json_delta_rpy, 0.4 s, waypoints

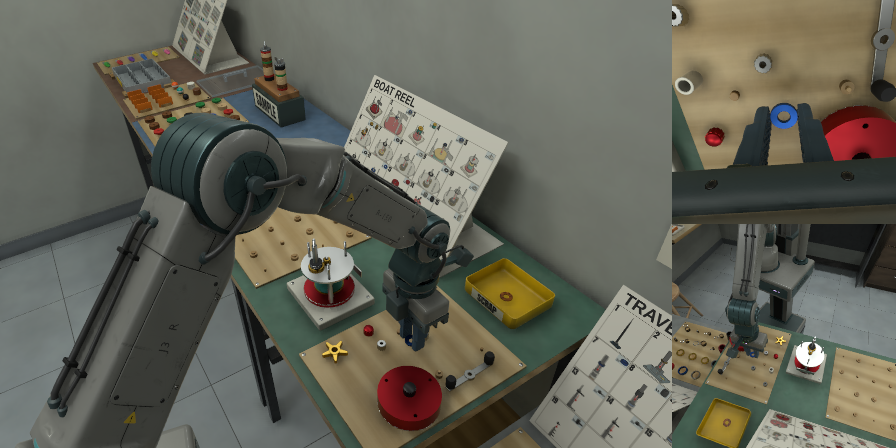R 541 257 44, -1 0 -100, 21 -98 0, 23. Camera 266 -257 731, 23 76 -61, 94 -33 -5

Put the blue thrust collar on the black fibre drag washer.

{"arm": {"position": {"x": -63.2, "y": 109.3, "z": 98.6}, "rotation": {"roll": -0.1, "pitch": 0.1, "yaw": 0.0}, "grip": 0.12}}
